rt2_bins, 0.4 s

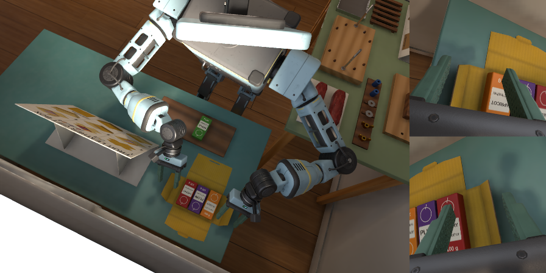R 579 65 78, 63 31 -72, 15 -95 -28, 58. L 573 324 79, 66 -11 -75, 16 -95 28, 64. Base. Camera 730 220 1069, -36 -13 -93, -54 84 9

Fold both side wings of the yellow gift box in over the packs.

0 126 137 115 153 132 128 122 136 108 120 104 135 123 1 128 128 128
